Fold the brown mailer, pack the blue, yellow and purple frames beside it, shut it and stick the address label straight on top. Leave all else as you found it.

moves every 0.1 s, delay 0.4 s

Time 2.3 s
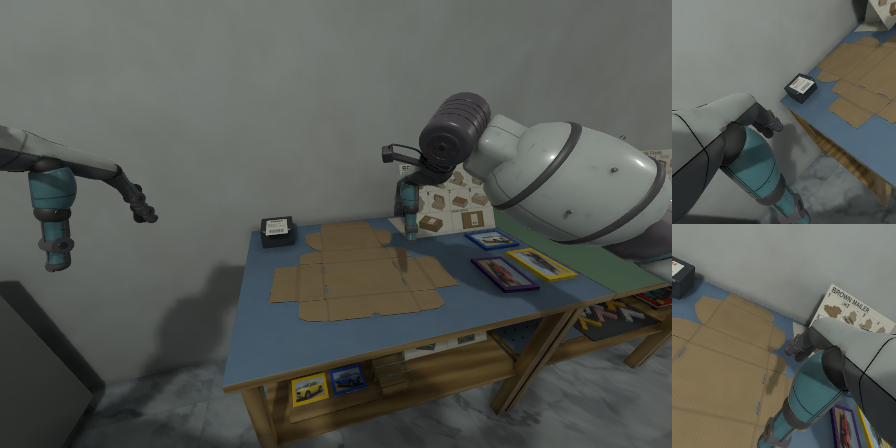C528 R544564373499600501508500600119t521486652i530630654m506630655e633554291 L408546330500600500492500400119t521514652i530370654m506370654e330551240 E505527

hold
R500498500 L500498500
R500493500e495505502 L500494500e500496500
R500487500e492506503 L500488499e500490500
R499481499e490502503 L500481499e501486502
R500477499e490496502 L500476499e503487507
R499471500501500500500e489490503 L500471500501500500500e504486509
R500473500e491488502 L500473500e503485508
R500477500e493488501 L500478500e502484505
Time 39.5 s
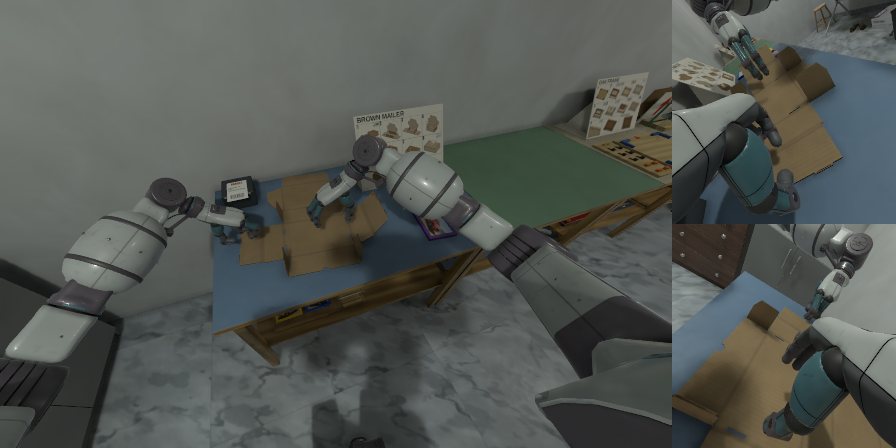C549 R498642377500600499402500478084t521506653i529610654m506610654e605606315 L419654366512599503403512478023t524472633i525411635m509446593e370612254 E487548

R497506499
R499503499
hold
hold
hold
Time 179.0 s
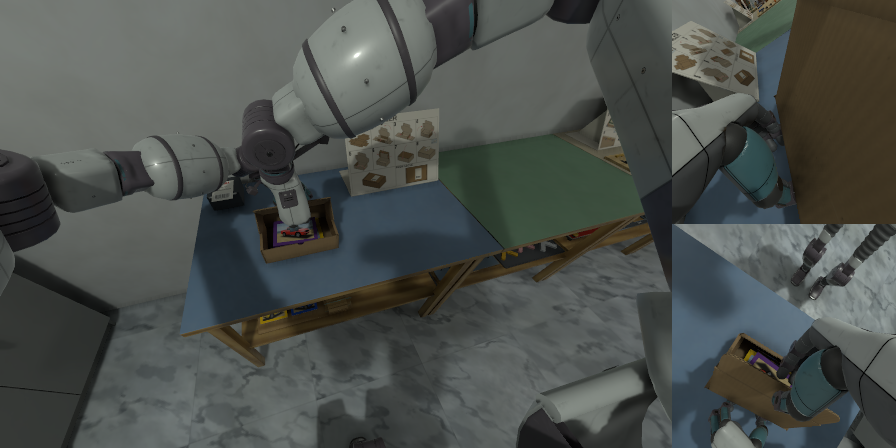C549 R473605357481569570518573434023t521536653i529579655m506580654e571494337 L461650399500600500407500463060t521483653i529402654m506402654e385551303 E487548

hold
R500500500 Lt501499500
Rt500504500i500495500m500497500
Rt500505500i500494500m500495500 Lt502499500
Rt500505500i500493500m500495500
Rt500505500i500493500m500495500
Rt500504500i500493500m500495500
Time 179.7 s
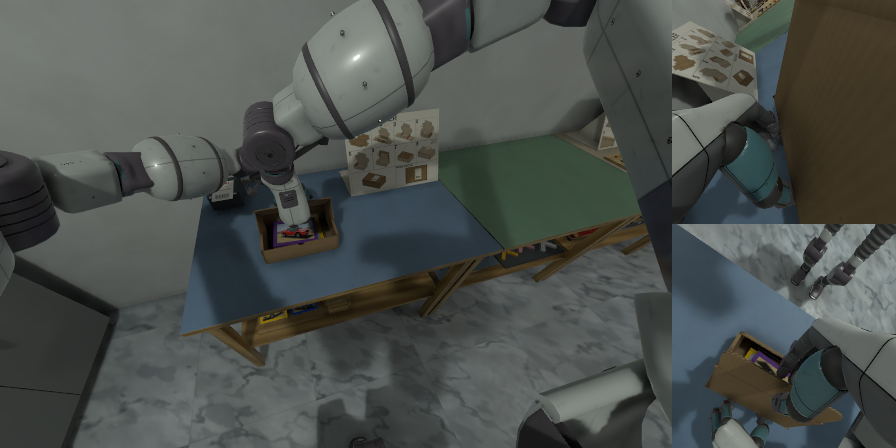C549 R473605358481568570518573434024t521536653i529580655m506580654e571494338 L461650399500600500407500463060t521482653i529402654m506402654e385551303 E487548

Rt500504500i500493499m500495500
Rt500505500i500494499m500495500
Rt500505500m500495500
Rt499500500i500499500m500495500
Rt501511496i500492497m500497498
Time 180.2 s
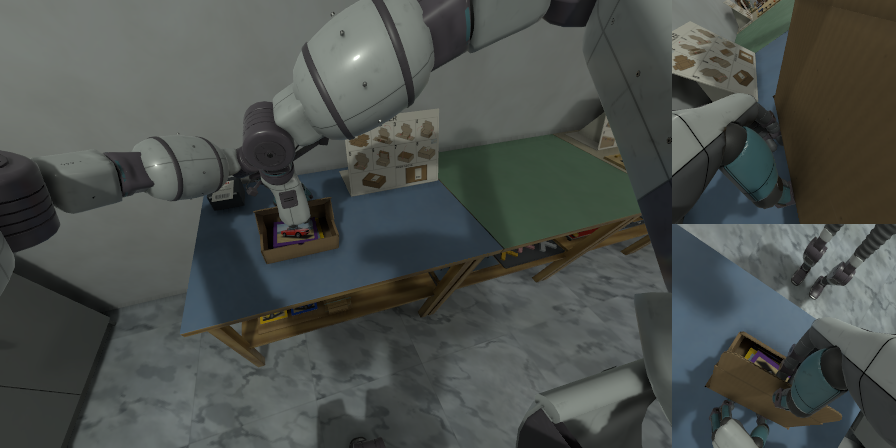C549 R473605358481568570518573434007t522543653i529569655m506572655e571494337 L461650399500600500407500463060t521482653i529402654m506402654e385551303 E487548

Rt503524490i499484493m500495496
Rt504533485i499478489m501492494
Rt504531486
hold
Ri499478490
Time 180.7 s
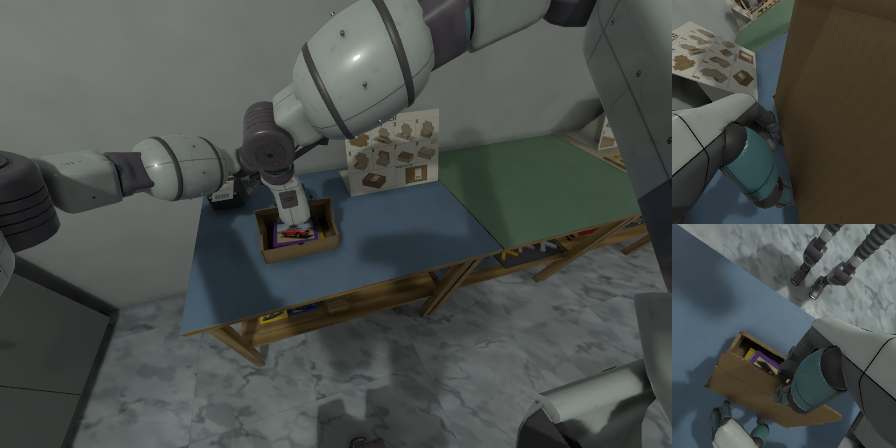C549 R473605358481568570518573434000t522547653i529565654m506566654e571494337 L461650399500600500407500464060t521482653i529402654m506402654e385551303 E487548

hold
Lt501500500
R500500499501500501500
R500501499503500501500
R500502498506500501500
R500505497511500502500
R501507496515499504500
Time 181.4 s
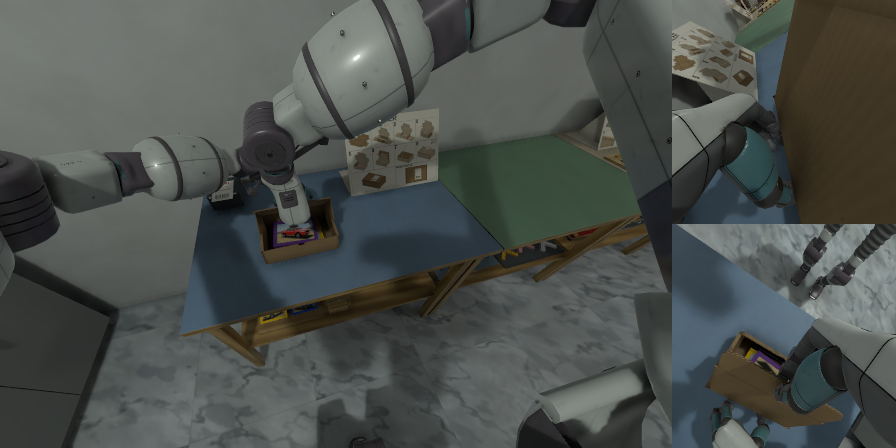C549 R473605358481568571518573434000t521548652i528565654m507566653e571494337 L461650399500600500407500463060t522482653i529402654m506402654e385551303 E487548

R501509495518499505500e489497500 Lt500500501
R501511495519499506500e487504503
R501513496520499506500t504531486i501478489m500493497e484511506
R500514498521499506500e483522510
R499516499521499505500e489541516 Lt501499499e500500501
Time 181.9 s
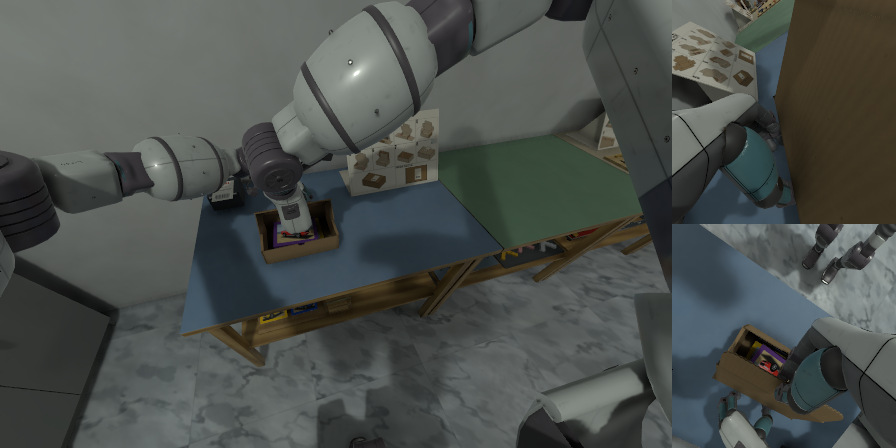C549 R473607357478549584513587453000t521548652i528565654m507566653e567492337 L461650399500600500407500463060t521483654i529402654m506402654e385551304 E487548

R499517502520500505500e494554518
R499521505520500506500e495564517 Li501499500
R498524509521500506500i501480491m500494497e499570516
R496526513520500505500e499571512 Lt505500500
R497528513518500504500e499567508
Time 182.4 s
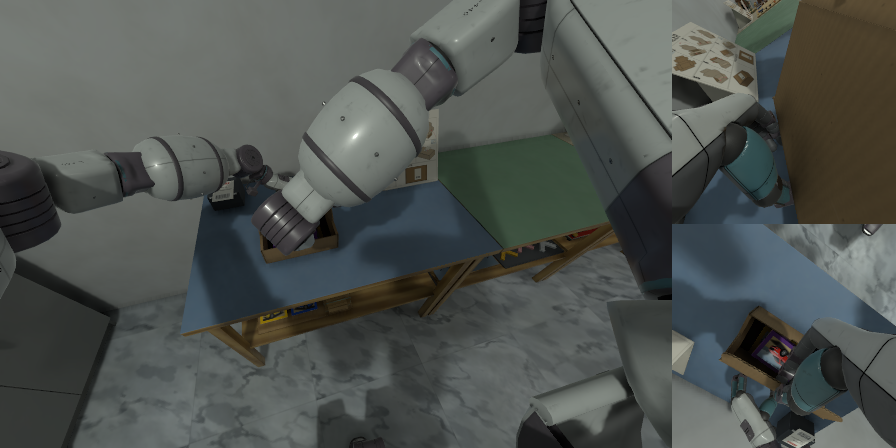C549 R473612355474516595504599485000t521546653i528563653m506564652e562506343 L461649399500600500407500463059t519482653i529402654m506402654e385551304 E487548

R497519511515499503500e500549503 Lt506501501
R498513507510499502500t505531487m501491495e502533501 Lt506501501i501499501
R499507504e503516500 Lt506501501
Lt506500500
Lt507500500
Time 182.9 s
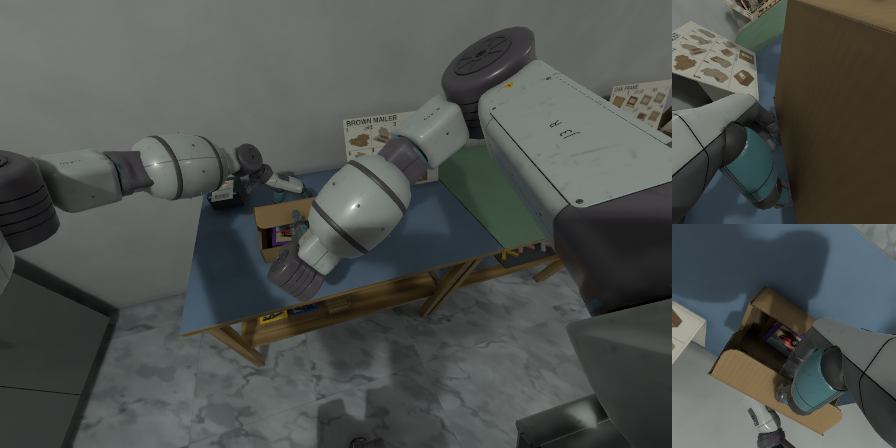C549 R472620359474487596496599513000t521547652i527565654m506566654e561537348 L461649399500600499407500463060t519482653i530402654m506402654e385551303 E487548

Ri502478489 Li501501500
Lt507500501
R500503502t502516495i501488496m500495498 Lt507500501i501501499
R500504502498501499500t499500500i498500500m500499500e507507500
R500504502497501498500t499500500i497500500m500501500e512510500 Lt508500500
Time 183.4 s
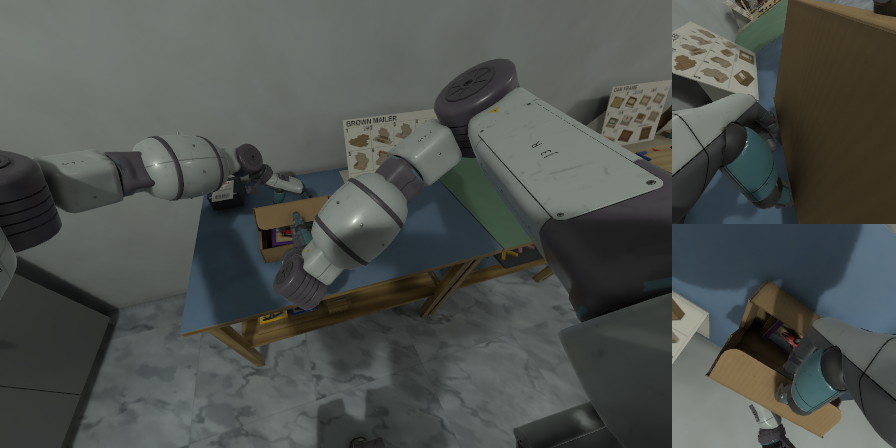C549 R472622360474481595495598518000t521547652i527565654m506566654e562541348 L461649400500600499407500464060t520482653i530401655m506402654e385551304 E487548

R501505502495500498500t499500499i498500499e515510499
R501504500495500498500t500501499i499501499m500502499e512507499 Li499500500
R501505499494500498500 Li499500500
R500505499494500498500t500499499i500506500m500505500 Lt505499500
R500506499493500498500t500495499i501512500m500509501 Lt504499500
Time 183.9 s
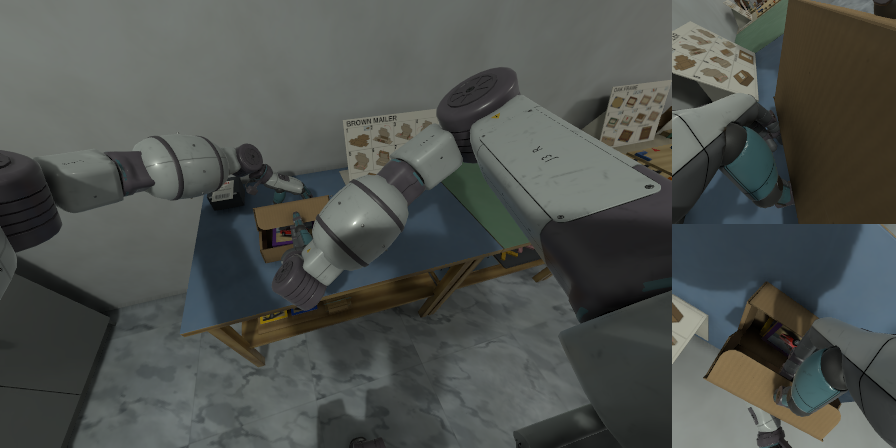C549 R472623360474485595496599515003t521543653i526566655m506567654e565545347 L461649399500600499407499464060t522483653i531402654m506402654e385551304 E487548

R501506499492500497500t500491499i502514500m500512501
R501506499490500497500t500489500i503513501m500513501
R502504499488500496500t499487500i502512501m499512501 Lt503499500
R502502497485500495500t499486499i501511500m499512500
R503499495481500494500t500486499i501511500m500511500 Lt502499500
